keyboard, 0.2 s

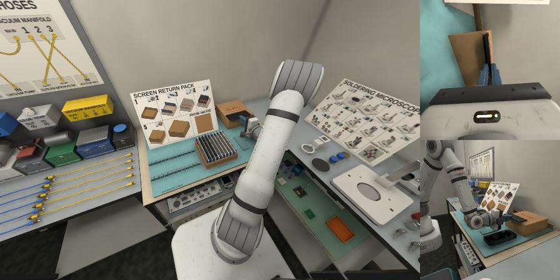R 188 518 672, -39 11 92, -4 -99 10, 6. Base. Head -23 46. Camera 612, 0 72 69, 100 0 0

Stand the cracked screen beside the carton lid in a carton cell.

> r13 s1 x1
